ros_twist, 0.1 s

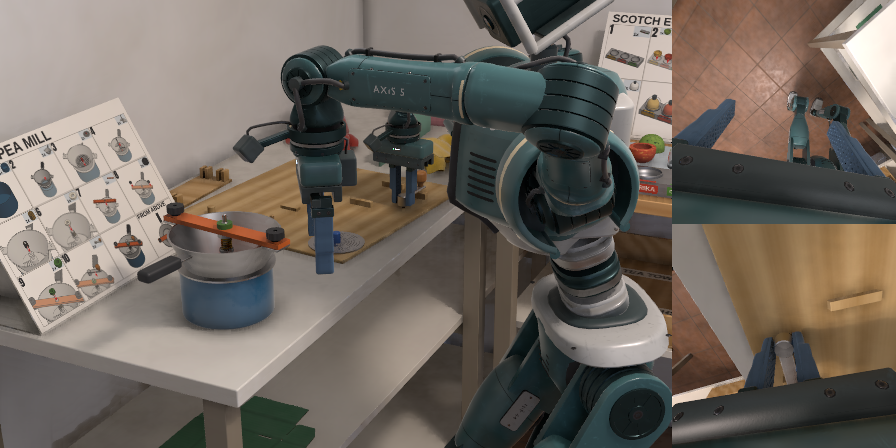R 160 -500 889, 1 0 -100, 77 -64 0, 21. L 382 303 1136, 0 0 -100, 0 -100 0, 110. Base. Camera 469 1555 1658, -8 -93 -37, -100 9 -3

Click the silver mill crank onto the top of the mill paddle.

right_twist: {linear: {x: -0.003, y: 0.002, z: 0.139}, angular: {x: 0.00, y: 0.00, z: 0.00}}
right_gripper: {position: 0.000}
left_twist: {linear: {x: 0.000, y: 0.000, z: 0.000}, angular: {x: 0.00, y: 0.00, z: 0.00}}
left_gripper: {position: 0.110}
cmd_vel: {linear: {x: 0.000, y: 0.000}, angular: {z: 0.00}}
